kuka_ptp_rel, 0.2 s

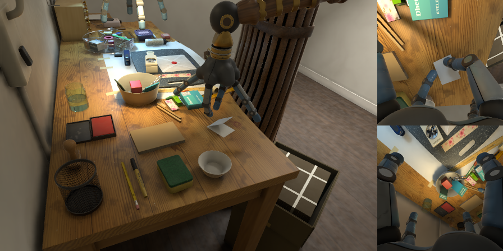R joints 18 44 -81 92 44 -98 -22, 583 73 277, 0 0 -100, 0 100 0, 195, tips 0 -110 179, 109 0 179, 0 109 179, -109 0 179. L joints -77 -44 52 98 35 -71 60, 410 421 62, 0 1 -100, -78 -62 0, 27, tips 0 23 179, 146 0 157, 0 -23 179, -146 0 157. Torso joints 623. Camera 754 1012 489, -32 -74 -60, -93 36 5

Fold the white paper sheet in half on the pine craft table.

R: PTP_REL {A1 0.05, A2 -0.03, A3 -0.03, A4 0.10, A5 -0.03, A6 -0.03, A7 0.03}
L: PTP_REL {A1 -2.61, A2 -2.37, A3 -1.00, A4 -0.14, A5 1.84, A6 2.06, A7 -9.36}
